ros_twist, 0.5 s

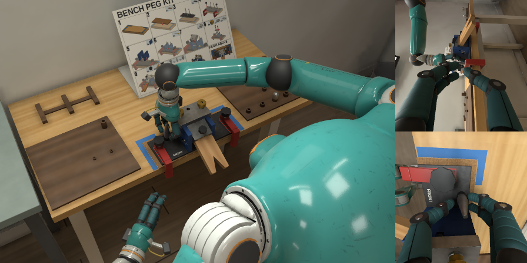R 519 71 46, 7 0 -100, 100 7 7, 25, tips 0 -21 145, 12 20 146, -12 21 147. L 316 212 48, 62 -79 1, 2 0 -100, 6, tips 0 12 145, 12 -11 147, -12 -11 146. Base. Camera -166 425 934, 54 -37 -75, -53 -85 3

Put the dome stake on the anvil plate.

right_twist: {linear: {x: -0.002, y: -0.015, z: 0.156}, angular: {x: 0.00, y: 0.00, z: 0.00}}
right_gripper: {position: 0.034}
right_thumb: {thumb_x: 0.000, thumb_y: -0.010, thumb_z: 0.002}
right_index: {index_x: 0.000, index_y: 0.010, index_z: 0.002}
right_middle: {middle_x: 0.000, middle_y: 0.007, middle_z: 0.000}
left_twist: {linear: {x: 0.000, y: 0.000, z: 0.000}, angular: {x: 0.00, y: 0.00, z: 0.00}}
left_gripper: {position: 0.007}
left_thumb: {thumb_x: 0.000, thumb_y: 0.000, thumb_z: 0.000}
left_index: {index_x: 0.000, index_y: 0.000, index_z: 0.000}
left_middle: {middle_x: 0.000, middle_y: 0.000, middle_z: 0.000}
cmd_vel: {linear: {x: 0.000, y: 0.000}, angular: {z: 0.000}}
